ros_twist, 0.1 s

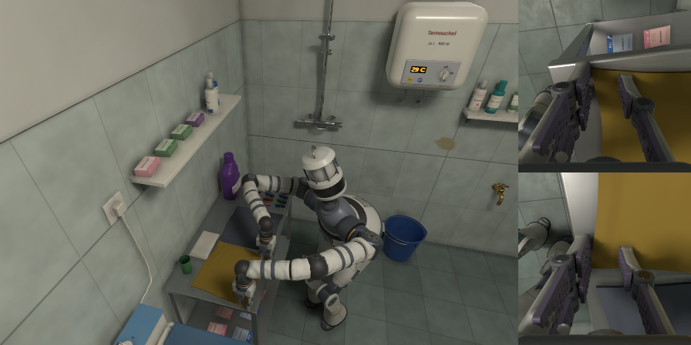R 384 -75 721, 1 -1 -100, 63 -77 2, 28. L 577 82 721, 2 -1 -100, 63 -78 2, 28. Camera 829 726 1895, -38 -72 -59, -87 49 -3

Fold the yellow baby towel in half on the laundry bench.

right_twist: {linear: {x: 0.013, y: -0.008, z: 0.005}, angular: {x: 0.00, y: 0.00, z: 0.00}}
right_gripper: {position: 0.019}
left_twist: {linear: {x: 0.005, y: -0.012, z: 0.001}, angular: {x: 0.00, y: 0.00, z: 0.00}}
left_gripper: {position: 0.019}
